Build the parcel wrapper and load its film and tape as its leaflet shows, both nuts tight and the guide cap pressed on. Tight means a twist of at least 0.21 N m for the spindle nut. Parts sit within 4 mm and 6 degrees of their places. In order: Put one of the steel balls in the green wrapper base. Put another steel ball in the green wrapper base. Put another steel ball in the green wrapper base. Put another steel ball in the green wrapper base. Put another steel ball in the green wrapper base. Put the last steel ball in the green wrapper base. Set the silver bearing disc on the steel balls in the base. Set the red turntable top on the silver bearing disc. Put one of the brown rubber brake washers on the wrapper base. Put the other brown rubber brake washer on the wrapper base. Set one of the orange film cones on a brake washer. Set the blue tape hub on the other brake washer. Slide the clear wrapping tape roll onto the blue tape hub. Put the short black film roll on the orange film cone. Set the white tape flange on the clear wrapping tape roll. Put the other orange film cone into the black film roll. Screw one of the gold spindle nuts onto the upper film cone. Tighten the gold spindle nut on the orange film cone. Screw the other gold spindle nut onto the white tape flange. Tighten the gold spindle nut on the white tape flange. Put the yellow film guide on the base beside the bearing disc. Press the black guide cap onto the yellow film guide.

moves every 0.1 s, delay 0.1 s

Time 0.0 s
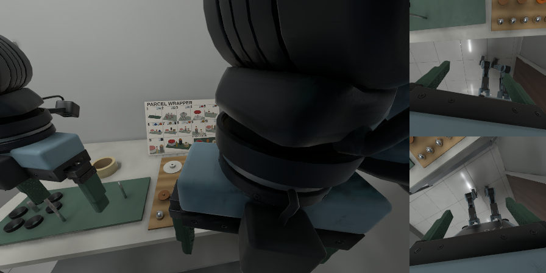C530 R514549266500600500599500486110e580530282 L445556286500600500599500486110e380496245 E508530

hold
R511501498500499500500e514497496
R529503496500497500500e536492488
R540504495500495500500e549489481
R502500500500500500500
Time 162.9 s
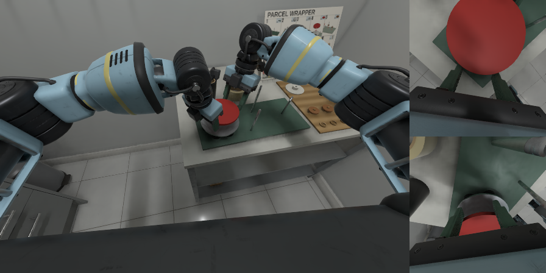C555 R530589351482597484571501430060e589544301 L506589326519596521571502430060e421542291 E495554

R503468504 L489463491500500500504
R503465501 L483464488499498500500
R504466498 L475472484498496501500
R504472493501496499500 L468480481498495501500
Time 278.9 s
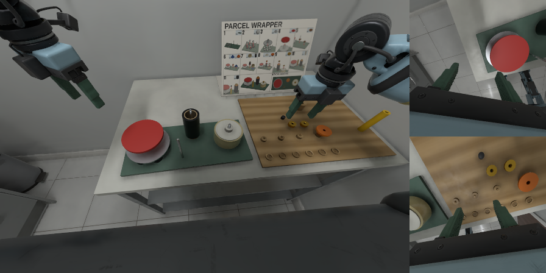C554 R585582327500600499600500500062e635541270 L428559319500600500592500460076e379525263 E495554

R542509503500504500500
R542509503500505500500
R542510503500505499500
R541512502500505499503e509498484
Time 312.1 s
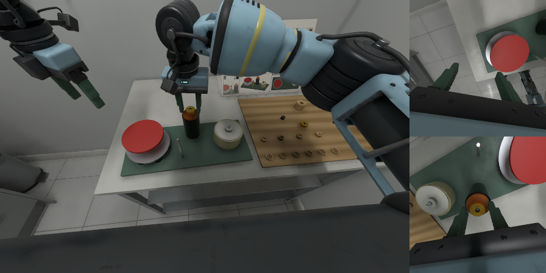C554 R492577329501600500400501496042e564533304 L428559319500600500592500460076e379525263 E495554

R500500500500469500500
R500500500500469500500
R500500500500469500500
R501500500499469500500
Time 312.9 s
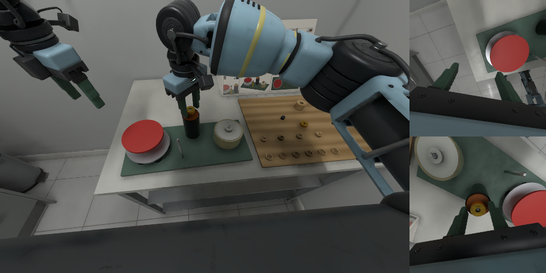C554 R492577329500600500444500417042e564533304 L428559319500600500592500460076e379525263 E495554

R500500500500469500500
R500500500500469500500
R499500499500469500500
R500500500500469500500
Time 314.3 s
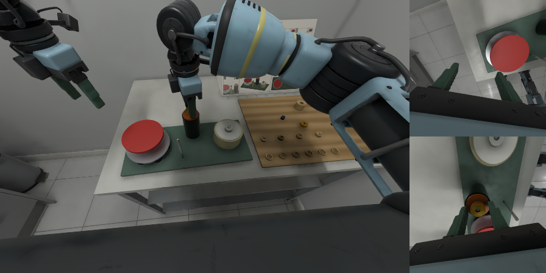C554 R492577329500600500532500405042e564534304 L428559319500600500592500460076e379525263 E495554

hold
R500500500500500500495
hold
R500500500500500500495
hold
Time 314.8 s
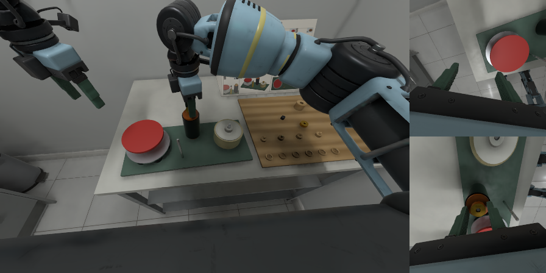C554 R492577329500600500532500405032e564534304 L428559319500600500592500460076e379525263 E495554

R500500500500500500495
hold
R500500500500500500495
hold
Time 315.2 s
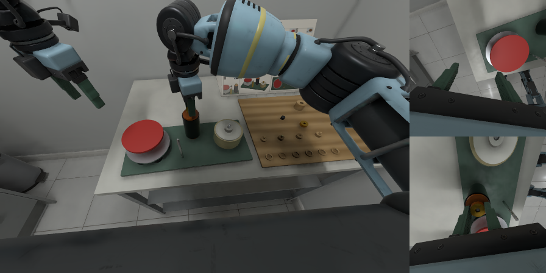C554 R492577329500600500532500405027e564534304 L428559319500600500592500460076e379525263 E495554

hold
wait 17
R500500500500503500500
R500500500500509500500
R500500500500514500500
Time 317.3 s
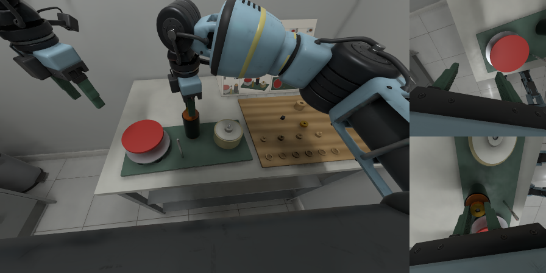C554 R492577329500600500526500403027e564534304 L428559319500600500592500460076e379525263 E495554

R500500500500516500500
R500500500500516500500
R500500500500516500500
R500500500500515500500
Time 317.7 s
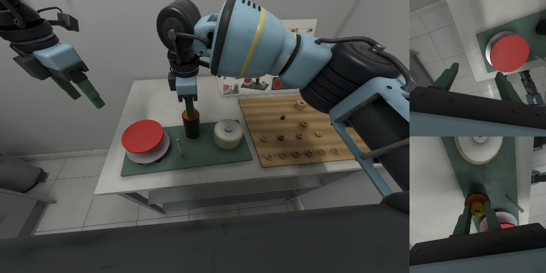C554 R492577329500600500502500400027e564534304 L428559319500600500592500460076e379525263 E495554

R500500500500515500500
R500500500500515500500
R500500501500516500500
R500500501500516500500
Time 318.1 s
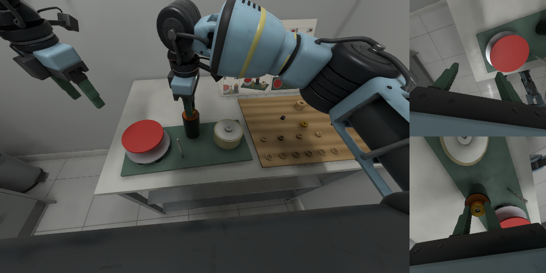C554 R492577329500600500479500402027e564534304 L428559319500600500592500460076e379525263 E495554

R500500500500515500500
R500500500500515500500
R500500500500515500500
R500500500500515500500
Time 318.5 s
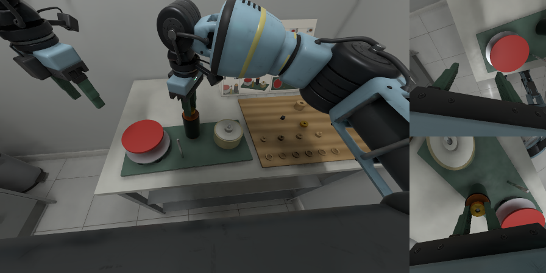C554 R492577329500600500458500409027e564534304 L428559319500600500592500460076e379525263 E495554

R500500500500516500500
R500500500500516500500
R500500500500515500500
R500500500500512500500
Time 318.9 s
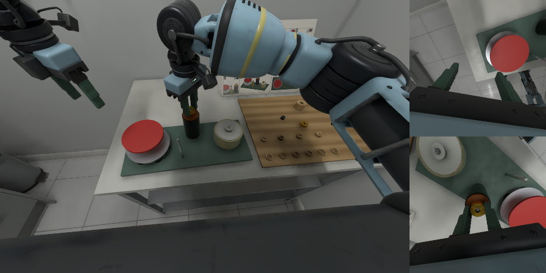C554 R492577329500600500438500422027e564534304 L428559319500600500592500460076e379525263 E495554

hold
hold
hold
R500500500500508500500
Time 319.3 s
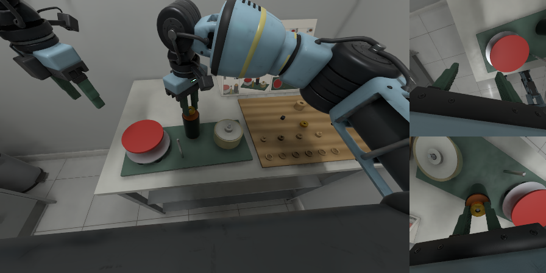C554 R492577329500600500434500425027e564534304 L428559319500600500592500460076e379525263 E495554

R500500500500523500500
R500500500500534500500
R500500500500537499500
R500500500500537499500
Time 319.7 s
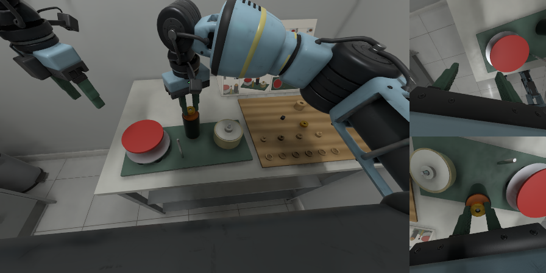C554 R492577329500600500408500460027e564534304 L428559319500600500592500460076e379525263 E495554

R500500500500537500500
R500500500500537500500
R500500500500537500500
R500500500500537499500
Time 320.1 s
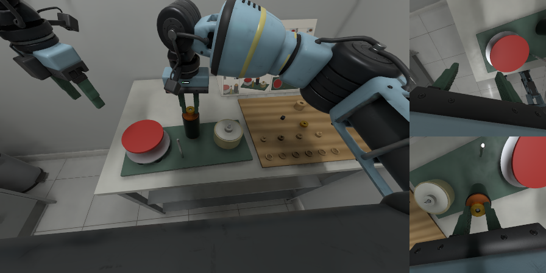C554 R492577329500600500401500514027e564534304 L428559319500600500592500460076e379525263 E495554

R500500500500537499500
R500500500500537500500
R500500500500537500500
R500500500500537500500
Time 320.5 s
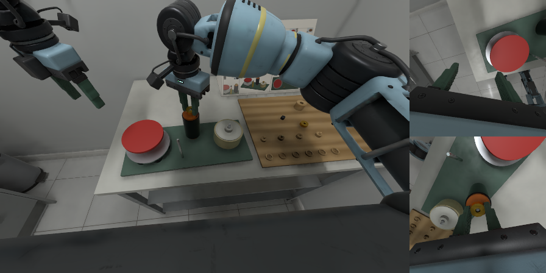C554 R492577329500600500424500564027e564534304 L428559319500600500592500460076e379525263 E495554

R500500500500538500500
R500500500500538499500
R500500500500529499500
R500500500500514500500
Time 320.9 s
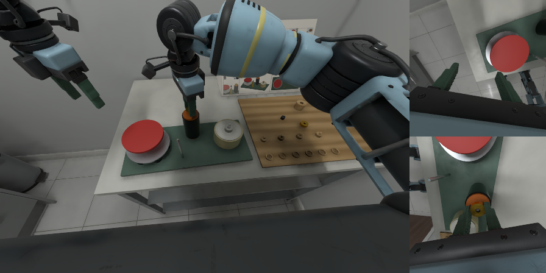C554 R492577329501600500465500594027e564533304 L428559319500600500592500460076e379525263 E495554

hold
hold
R500500500500500500515
hold
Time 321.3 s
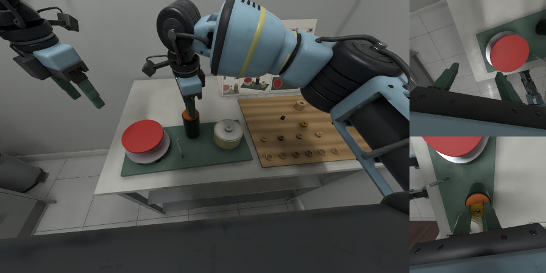C554 R492577329500600500469500595037e564533304 L428559319500600500592500460076e379525263 E495554

hold
hold
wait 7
R500500500500493500500
R500500500500481500500
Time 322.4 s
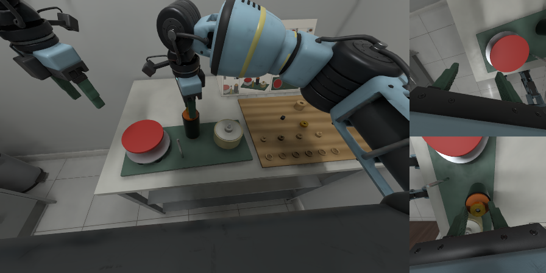C554 R492577329500600500465500594042e564533304 L428559319500600500592500460076e379525263 E495554

R500500500500472500500
R500500500500469500500
R500500500500469500500
R500500500500469500500
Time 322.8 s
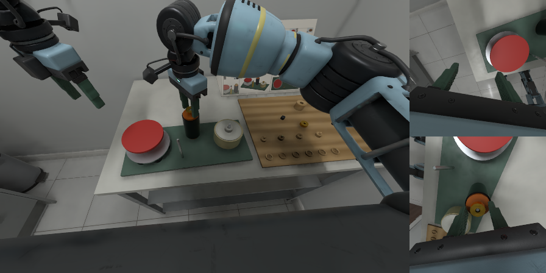C554 R492577329500600500428500570042e564534304 L428559319500600500592500460076e379525263 E495554

R500500500500469500500
R500500500500469500500
R500500500500469500500
R500500500500470500500
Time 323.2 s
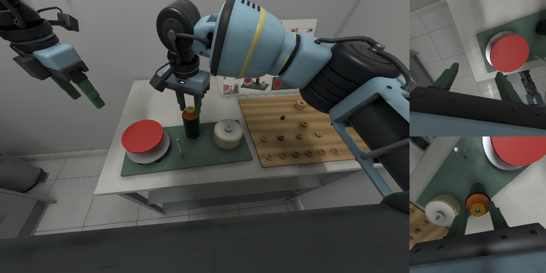C554 R492577329500600500405500530042e564534304 L428559319500600500592500460076e379525263 E495554

R500500500500470500500
R500500500500469500500
R500500500500469500500
R500500500500469500500
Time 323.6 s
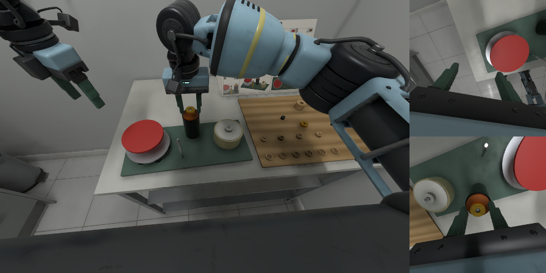C554 R492577329501600500401501484042e564534304 L428559319500600500592500460076e379525263 E495554

R500500500500469500500
R500500500500469500500
R500500500500469500500
R500500500499469500500
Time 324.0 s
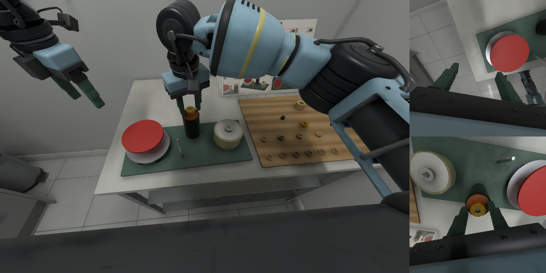C554 R492577329500600500419501441042e564534304 L428559319500600500592500460076e379525263 E495554

R500500500499469500500
R500500500500470501500
R500500500500470501500
R500500500500469500500
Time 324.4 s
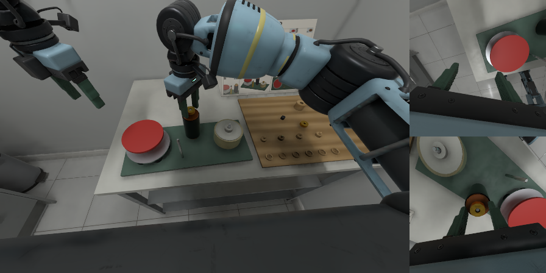C554 R492577329500600500453500411042e564535304 L428559319500600500592500460076e379525263 E495554

R500500500500469500500
R500500500500469500500
R500500501500469500500
R500500500500469500500
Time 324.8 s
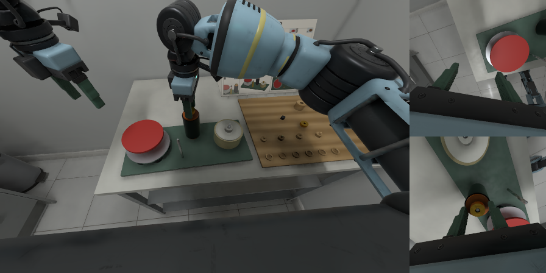C554 R492577329500600500499500400042e564535304 L428559319500600500592500460076e379525263 E495554

R500500500500469500500
R500500500500476500500
R500500500500489500500
hold
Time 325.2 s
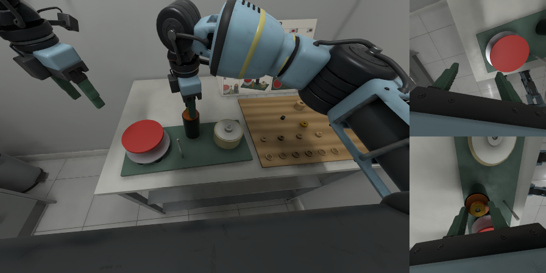C554 R492577329500600500531500405042e564535304 L428559319500600500592500460076e379525263 E495554

hold
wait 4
R500500500500500500495
hold
R500500500500500500495
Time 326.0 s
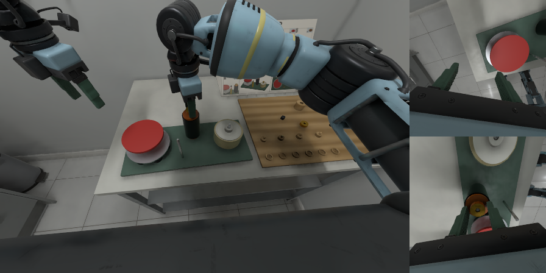C554 R492577329500600500531500405037e564535304 L428559319500600500592500460076e379525263 E495554

hold
R500500500500500500495
hold
R500500500500500500495
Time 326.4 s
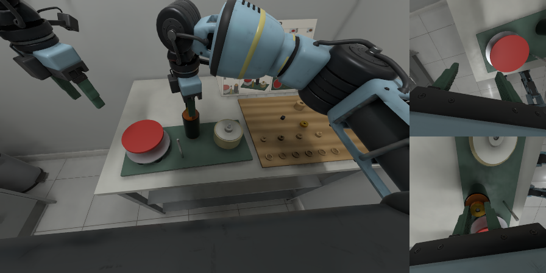C554 R492577329500600500531500405028e564535304 L428559319500600500592500460076e379525263 E495554

hold
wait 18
R500500500500509500500
R500500500500525500500
R500500500500536500500
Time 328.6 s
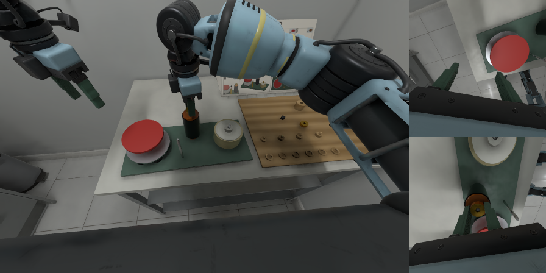C554 R492577329500600500521500402027e564535304 L428559319500600500592500460076e379525263 E495554

R500500500500539500500
R500500500500540500500
R500500500500540500500
R500500500500540500500
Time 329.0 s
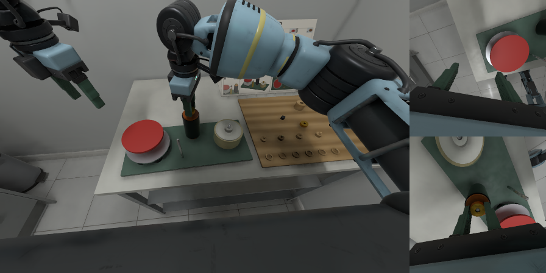C554 R492577329500600500464500407027e564535304 L428559319500600500592500460076e379525263 E495554

R500500500500540500500
R500500500500540500500
R500500500500540500500
R500500500500540500500
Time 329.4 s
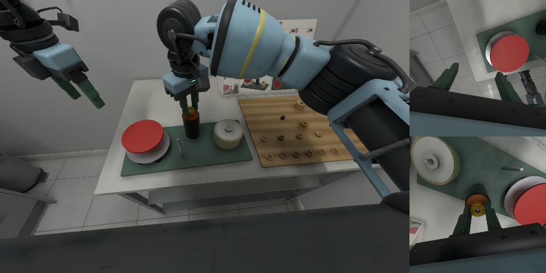C554 R492577329500600500417500444027e564535304 L428559319500600500592500460076e379525263 E495554

R500500500500539500500
R500500500500539499500
R500500500500540499500
R500500500500540500500
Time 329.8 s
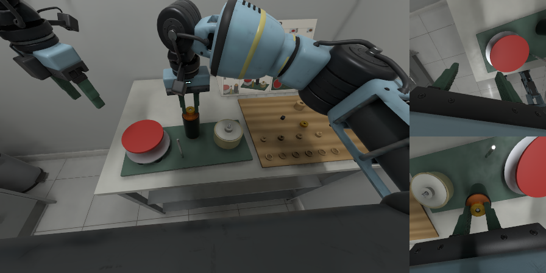C554 R492577329500600500400500499027e564535304 L428559319500600500592500460076e379525263 E495554

R500500500500540500500
R500500500500540500500
R500500500500540500500
R500500500500540499500
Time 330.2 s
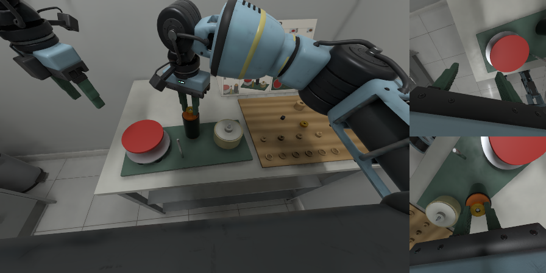C554 R492577329500600500417500556027e564535304 L428559319500600500592500460076e379525263 E495554

R500500500500540499500
R500500500500540500500
R500500500500531500500
R500500500500515500500
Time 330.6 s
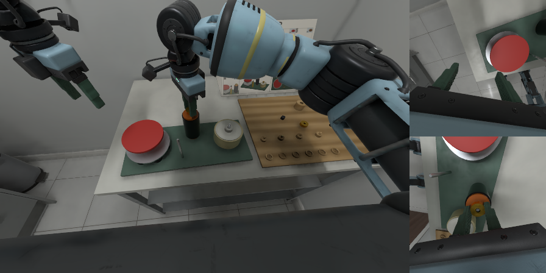C554 R492577329500600500462500592027e564535304 L428559319500600500592500460076e379525263 E495554

hold
hold
R500500500500500500515
hold
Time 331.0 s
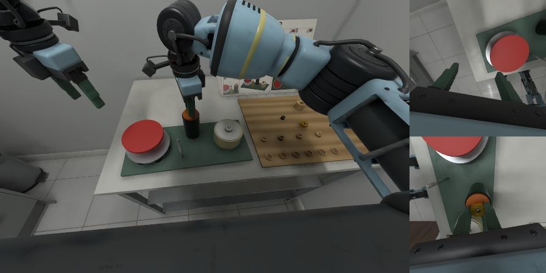C554 R492577329500600500469500595028e564535304 L428559319500600500592500460076e379525263 E495554

hold
hold
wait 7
R500500500500493500500
R500500500500481500500
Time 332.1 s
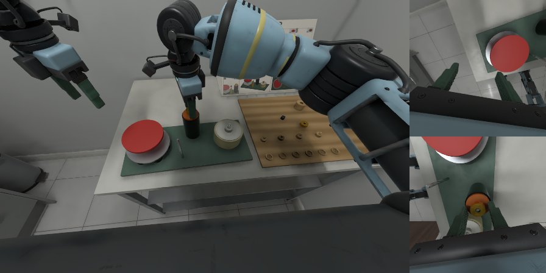C554 R492577329500600500468500595042e564535304 L428559319500600500592500460076e379525263 E495554

R500500500500472500500
R500500500500469500500
R500500500500469500500
R500500500500469500500
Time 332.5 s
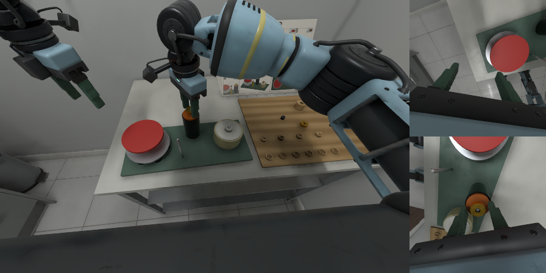C554 R492577329500600500433500574042e564535304 L428559319500600500592500460076e379525263 E495554

R500500500500469500500
R500500500500469500500
R500500500500469500500
R500500500500470500500
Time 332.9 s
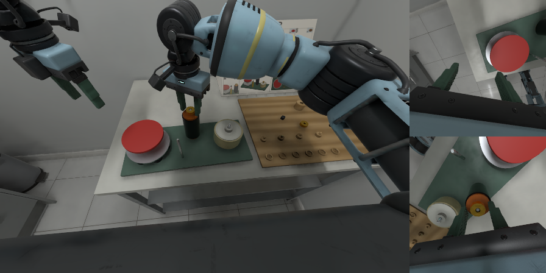C554 R492577329500600500407500535042e564535304 L428559319500600500592500460076e379525263 E495554

R500500500500470500500
R500500500500469500500
R500500500500469500500
R500500500500469500500
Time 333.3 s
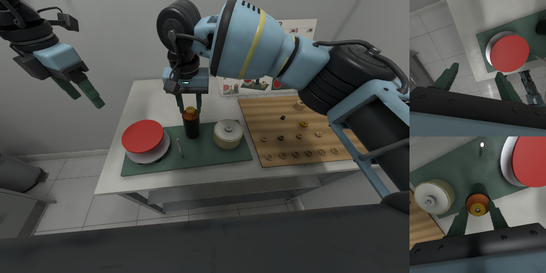C554 R492577329500600500400500490042e564535304 L428559319500600500592500460076e379525263 E495554

R500500499500469500500
R499500499499469500500
R500500500499469500500
R500500501500469501500
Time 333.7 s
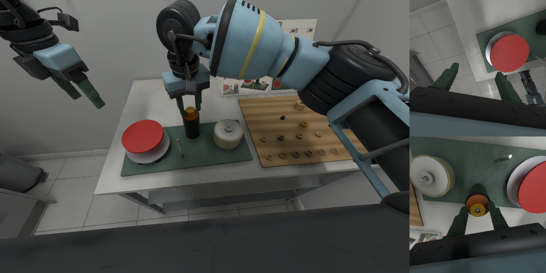C554 R492577328500600499416500446042e564535304 L428559319500600500592500460076e379525263 E495554

R500500501500470501500
R500500500500470500500
R500500500500469500500
R500500500500469500500
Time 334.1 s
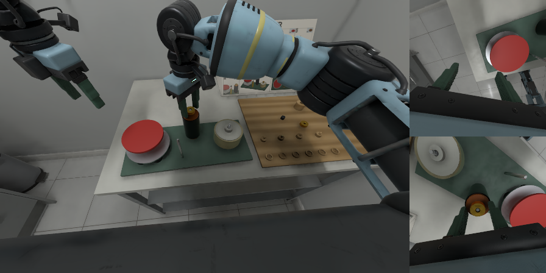C554 R492577329500600499448500414042e564536304 L428559319500600500592500460076e379525263 E495554

R500500500500469500500
R500500500500469500500
R500500500500469500500
R500500499500469500500
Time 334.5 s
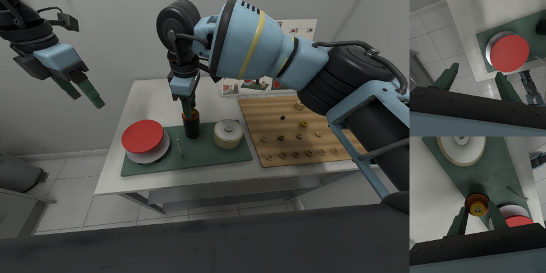C554 R492577329500600500493500400042e564536304 L428559319500600500592500460076e379525263 E495554

R500500499500469500500
R500500500500476500500
R500500501500489500500
hold
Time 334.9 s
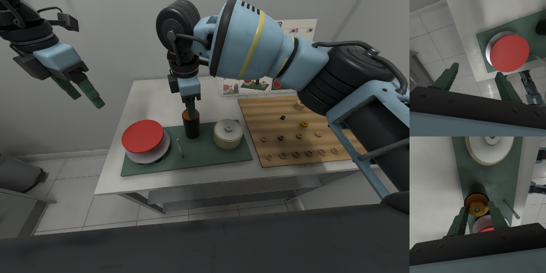C554 R492577329500600500531500405042e564536304 L428559319500600500592500460076e379525263 E495554

hold
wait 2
R501500500
hold
hold
